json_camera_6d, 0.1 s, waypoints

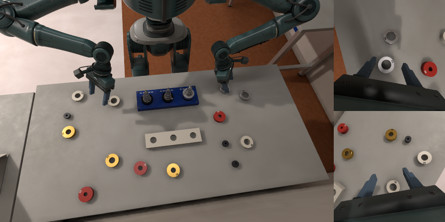R -291 -60 745, -33 70 64, -77 -59 24, 72. L 303 -133 855, 42 53 73, -38 84 -38, 71. Base. Camera 787, 3 -39 -92
{"right": {"position": [-0.291, -0.060, 0.745], "rotation": [-0.541, 0.411, -0.734, -0.773, -0.586, 0.241], "gripper": 0.072}, "left": {"position": [0.303, -0.133, 0.855], "rotation": [0.820, 0.120, -0.560, -0.384, 0.840, -0.383], "gripper": 0.071}, "base": [0.000, 0.000, 0.000]}

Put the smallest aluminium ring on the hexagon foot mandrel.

{"right": {"position": [-0.319, -0.063, 0.787], "rotation": [-0.574, 0.389, -0.720, -0.739, -0.625, 0.252], "gripper": 0.072}, "left": {"position": [0.303, -0.133, 0.855], "rotation": [0.820, 0.120, -0.560, -0.384, 0.840, -0.382], "gripper": 0.071}, "base": [0.000, 0.000, 0.000]}
